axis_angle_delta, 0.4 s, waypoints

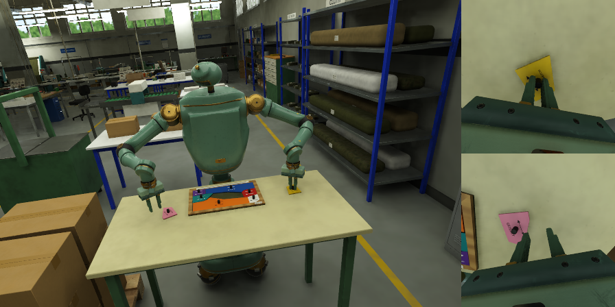R 427 -352 59, -1 0 -100, 48 -87 0, 34. L 370 354 18, 0 0 -100, -56 -83 0, 13. Base. Camera 1559 -68 768, -92 9 -39, 13 99 -9

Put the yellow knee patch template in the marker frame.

right position: 0.0 0.0 0.0
left position: 0.0 -0.1 2.7; rotation: 0.00 0.02 -1.00 1.5; gripper: 0.0
base: 0.0 0.0 0.0
